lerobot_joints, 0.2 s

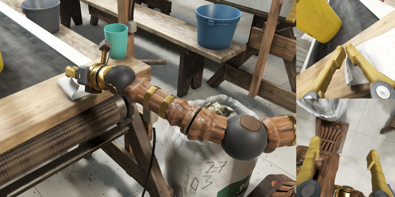R joints 131 35 87 101 127 103 -111, 376 -145 958, 0 0 -100, 0 -100 0, 100. L joints 102 72 88 60 104 26 -40, 643 647 911, 96 9 -28, -2 -92 -39, 2. Torso joints 135. Camera -31 983 1344, 59 -55 -59, -68 -74 1
{"right_j1.pos": 131.3, "right_j2.pos": 35.4, "right_j3.pos": 86.7, "right_j4.pos": 100.8, "right_j5.pos": 126.6, "right_j6.pos": 103.2, "right_j7.pos": -111.3, "right_grip.pos": 100, "left_j1.pos": 101.5, "left_j2.pos": 71.8, "left_j3.pos": 88.1, "left_j4.pos": 59.6, "left_j5.pos": 104.0, "left_j6.pos": 25.9, "left_j7.pos": -39.5, "left_grip.pos": 2, "t1.pos": 135.1}

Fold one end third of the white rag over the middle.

{"right_j1.pos": 131.4, "right_j2.pos": 35.5, "right_j3.pos": 86.7, "right_j4.pos": 100.8, "right_j5.pos": 126.6, "right_j6.pos": 103.2, "right_j7.pos": -111.2, "right_grip.pos": 100, "left_j1.pos": 103.4, "left_j2.pos": 74.7, "left_j3.pos": 84.7, "left_j4.pos": 68.9, "left_j5.pos": 92.9, "left_j6.pos": 21.9, "left_j7.pos": -37.6, "left_grip.pos": 6, "t1.pos": 135.0}
